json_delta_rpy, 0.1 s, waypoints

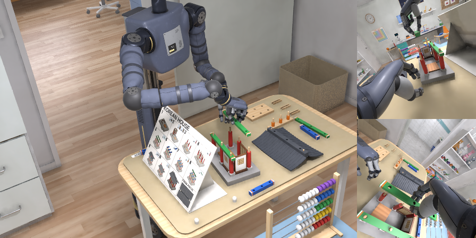R 564 -146 247, 4 3 -100, 46 89 4, 13, tips 14 26 125, 24 54 125, 7 54 126, -10 43 56, -22 42 51. L 411 -20 122, 19 -43 -88, -89 30 -34, 31, tips 15 -23 124, 23 -69 125, 6 -70 125, -10 -40 66, -21 -39 59. Base. Camera 1393 -1426 1263, -56 62 -55, 77 63 -9

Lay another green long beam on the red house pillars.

{"right": {"position": {"x": 1.5, "y": 4.7, "z": -8.8}, "grip": 0.00, "thumb": {"thumb_x": 1.2, "thumb_y": 17.8, "thumb_z": -4.9}, "index": {"index_x": -1.5, "index_y": -7.1, "index_z": -3.1}, "middle": {"middle_x": -1.6, "middle_y": -10.5, "middle_z": -5.5}, "ring": {"ring_x": -0.1, "ring_y": 0.2, "ring_z": -0.2}, "little": {"little_x": 0.3, "little_y": 0.0, "little_z": -0.1}}, "left": {"position": {"x": 0.0, "y": -0.4, "z": 0.2}, "rotation": {"roll": 0.4, "pitch": 0.0, "yaw": -0.7}, "thumb": {"thumb_x": 0.1, "thumb_y": 0.9, "thumb_z": 0.0}, "index": {"index_x": 0.0, "index_y": 0.5, "index_z": 0.0}, "middle": {"middle_x": 0.0, "middle_y": -0.1, "middle_z": 0.0}, "ring": {"ring_x": 0.0, "ring_y": -0.1, "ring_z": -0.8}, "little": {"little_x": 0.2, "little_y": 0.0, "little_z": 0.0}}, "base": {"forward": 0.3, "left": 0.0, "turn_left": 0.0}}
